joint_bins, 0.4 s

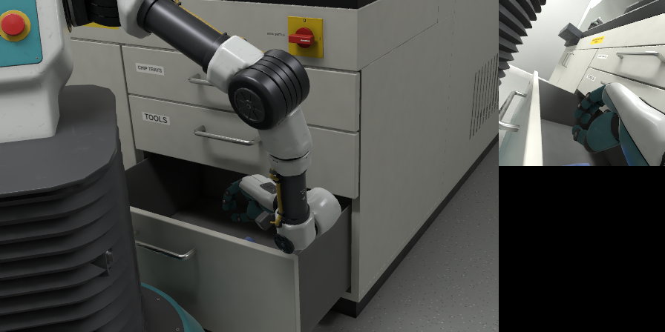R joints -36 40 80 2 70 25, 184 -365 382, 53 46 -71, 68 27 68, 10, tips 15 36 122, 24 62 124, 6 60 124, -10 41 65, -21 39 59. Torso joints 19. Camera -1017 -198 1030, 90 -15 -41, -19 -98 -6

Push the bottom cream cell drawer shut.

112 90 148 148 142 98 46 127 120 131 128 131 130 128 132 130 128 128 130 128 128 130 128
